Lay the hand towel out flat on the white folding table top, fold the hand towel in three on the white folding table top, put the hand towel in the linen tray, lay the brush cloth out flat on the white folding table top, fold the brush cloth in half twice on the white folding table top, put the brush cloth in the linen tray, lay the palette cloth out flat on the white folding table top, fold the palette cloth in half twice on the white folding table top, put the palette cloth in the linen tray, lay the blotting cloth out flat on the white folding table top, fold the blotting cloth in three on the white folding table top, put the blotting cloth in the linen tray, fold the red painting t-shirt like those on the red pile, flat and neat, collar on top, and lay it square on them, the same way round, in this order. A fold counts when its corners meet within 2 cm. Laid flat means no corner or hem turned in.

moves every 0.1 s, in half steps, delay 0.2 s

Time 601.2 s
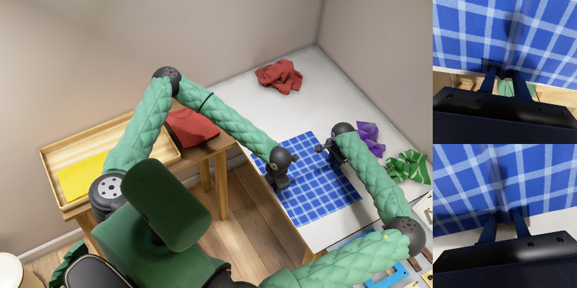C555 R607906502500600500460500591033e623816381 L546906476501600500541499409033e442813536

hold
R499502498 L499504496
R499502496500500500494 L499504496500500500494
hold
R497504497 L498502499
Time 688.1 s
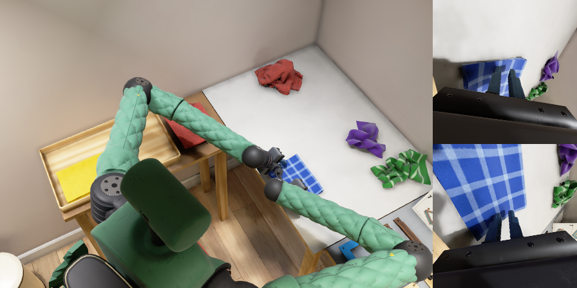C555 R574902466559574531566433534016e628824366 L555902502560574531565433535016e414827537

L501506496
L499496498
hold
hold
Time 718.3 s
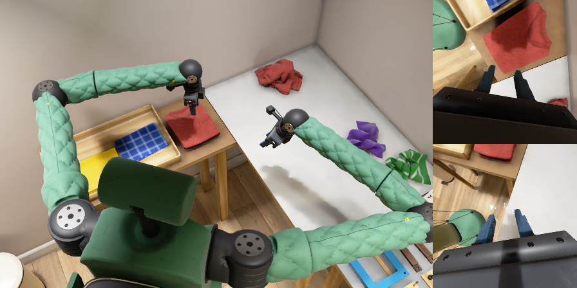C555 R538856498458587528556501583040e641811389 L471859542500600500521500598040e344799509

B505496422
B504495421
B504495426
B504496429
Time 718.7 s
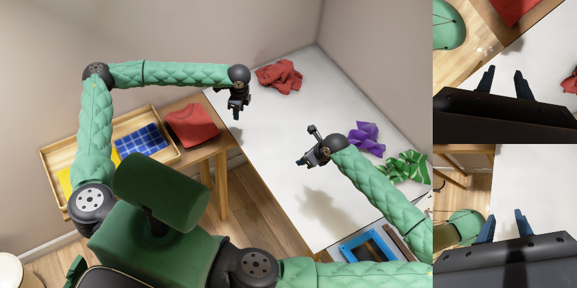C555 R571856475465587536573501568040e646811347 L515859533500600501542500591040e384799529

B503497437
B503497447
B502498458
B502499472
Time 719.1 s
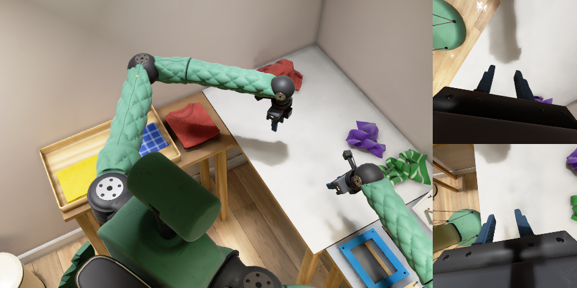C555 R594856450473586542585501553040e643811309 L551859517500600501559500581040e422799539

B501499485
hold
hold
hold
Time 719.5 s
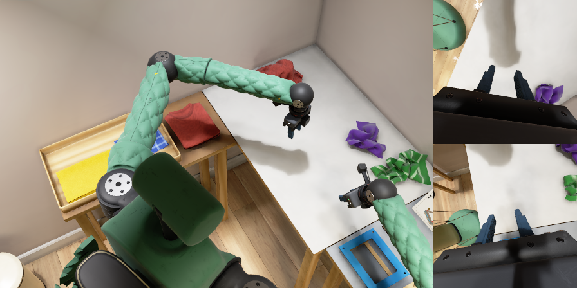C555 R601856440476587544589500546040e639811292 L563859510500600501565500576040e440799542

L504500501 B500500500
L531512507500504500500
L563526514500508500500
L579532520500510500500
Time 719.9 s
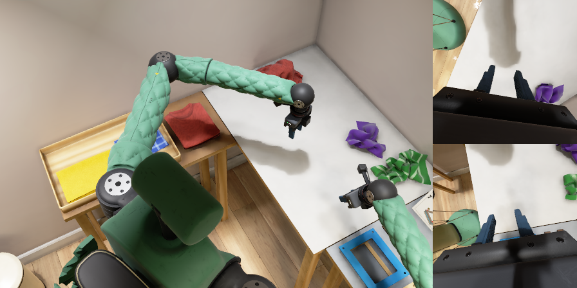C555 R601856439476587544589500546040e639811291 L564859510500600501565499576040e441799541

L579532520500508500500
L581532519499508498500
L581532519501510498500
L577530519501510498500
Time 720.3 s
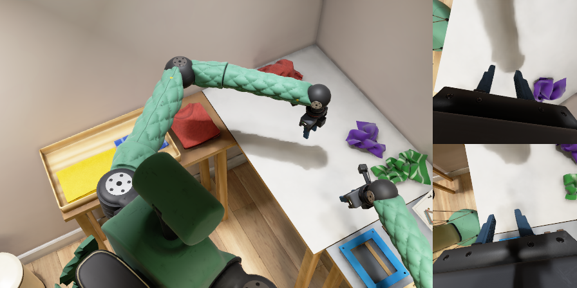C555 R602856440476587544589501546040e639811291 L582867515499600500570500572040e455802538

L579532518501510498500
L577532521502510499500
L577530521502510499500
L579530520501510498500
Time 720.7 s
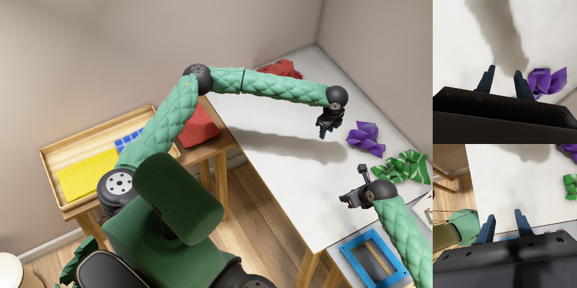C555 R601856439476587544589500546040e639811291 L599874519500600500575500566040e471806533

L575528521501508498500
L546516513
L514504504501502498500
hold
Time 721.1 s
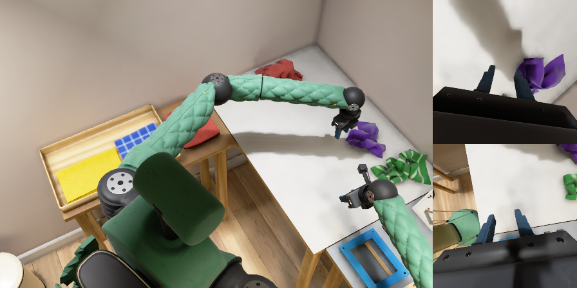C555 R602856440476587544589501546040e639811291 L615881523500600500579500561040e487810524

hold
L498496499500500500500
hold
L504500499500492500500
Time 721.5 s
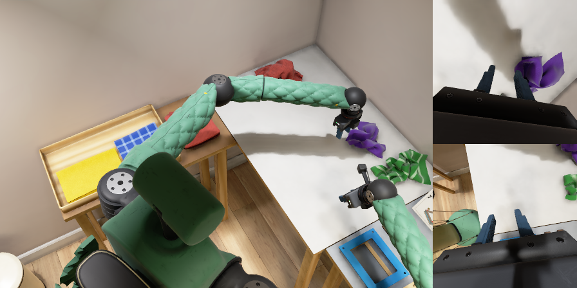C555 R601856440476587544589500546040e639811291 L616881523501600501579499561040e489810523

L510502499500480500500
L518504497500470500500
L520504496500466500500
L520504496500466500500
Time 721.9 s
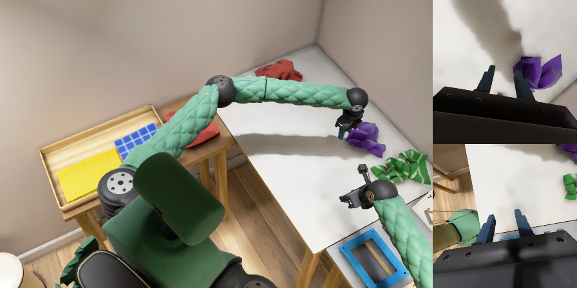C555 R602856439476587544589501546040e639811291 L618882523500600501573499568040e490811522

L520504496499466498500
L520504496501466498503
L520504498502466499500
L522502496500468500500
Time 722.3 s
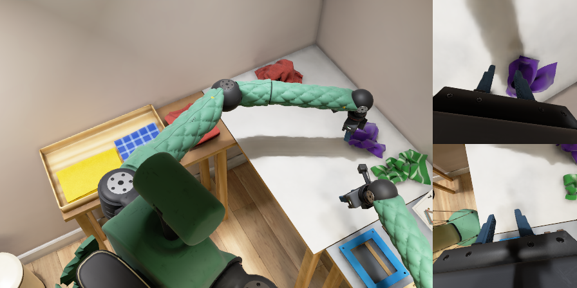C555 R601856439476587544589500546040e639811291 L623884522500600500553500584040e495812518

L520504496500466500496
L520504496500468500495
L520504496500468500500
L516508499502468499500
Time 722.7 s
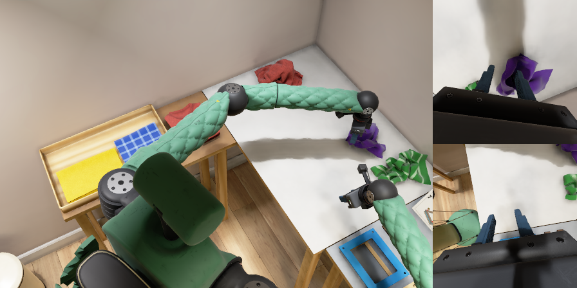C555 R601856439476587544589500546040e639811291 L628885521500600501531500595039e501813514

L516512497501470498500
L512518498499480498500
L508524500500492500500
L504532499
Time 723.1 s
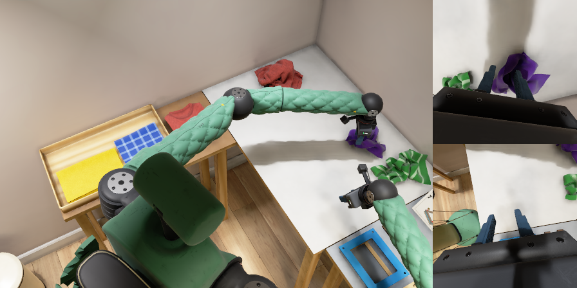C555 R601856439476587544589500546040e639811291 L632888521500600501510499600038e505814510

L502534499
L502536499
L502534499
L499528498
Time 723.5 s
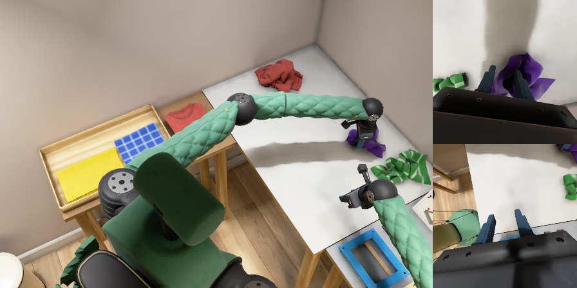C555 R601856439476587544589500546040e639811291 L634895521500600501508499600038e508818507

hold
hold
hold
hold
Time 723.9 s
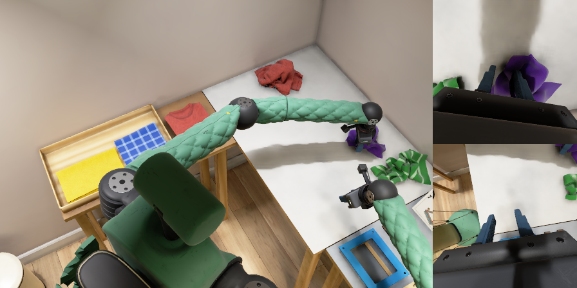C555 R602856440476587544589500546040e639811291 L634900521500600501508499600038e510821505

L498498499500500500487
hold
hold
L496496501
L496496501499500498490
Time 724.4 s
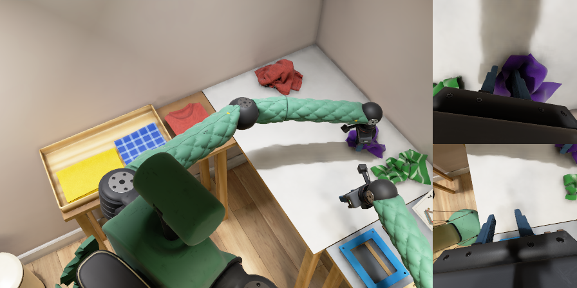C555 R601856439476587544589500546040e639811291 L635901521500600501508499600025e510821505

L496496499499500498490
L496498499500500500497
L498498499
hold
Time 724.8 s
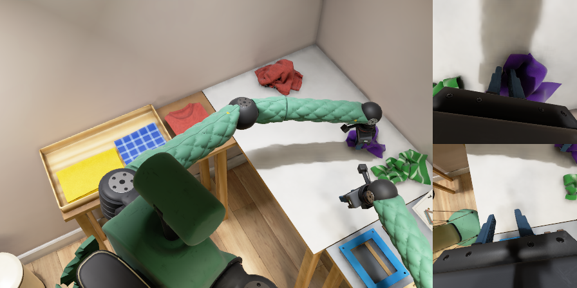C555 R601856439476587544589500546040e639811291 L634901521500600500508500600015e509821505

hold
L496496499500500500494
L496496499500500500494
L496496499500500500495
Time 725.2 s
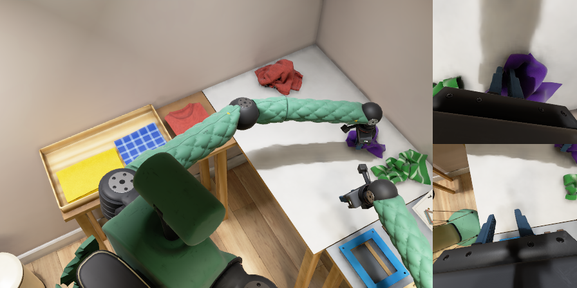C555 R602856439476587544589500546040e639811291 L635901521500600501508499600012e510821505

hold
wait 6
L497496497
hold
hold
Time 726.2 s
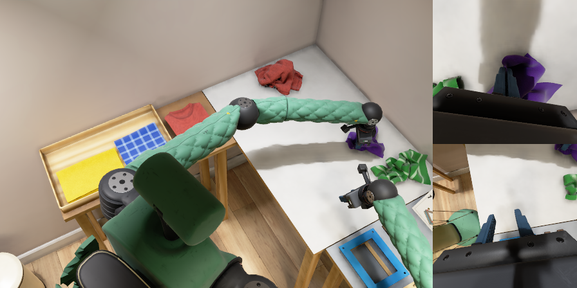C555 R601856439476587544589500546040e639811291 L634901521499600500508500600002e510821505

L496496499
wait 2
L496468501
L495442504
L491426505
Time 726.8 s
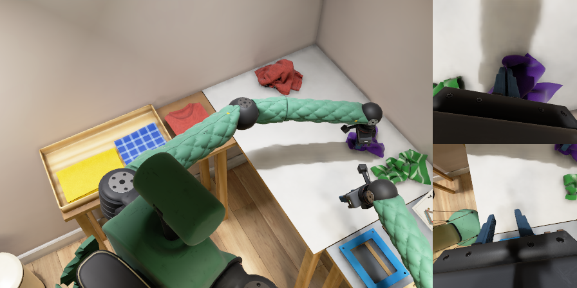C555 R601856439476587544589500546040e639811291 L634901521499600500508500600002e510821505

L488428502500500500500
L486426502500502500500
L480422502500504500500
L473418500500510500500
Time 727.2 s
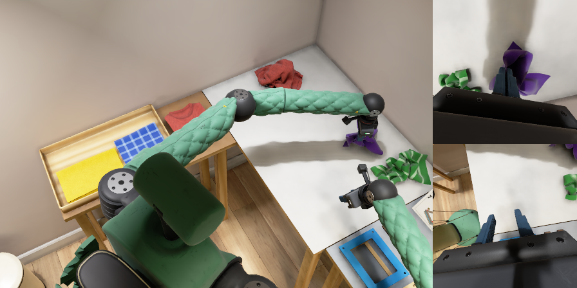C555 R601856439476587544589500546040e639811291 L633886522500600501508499600002e507815509

L466414500500516500500
L462414499500518500500
L458414498498518501500
L459414496498518501500
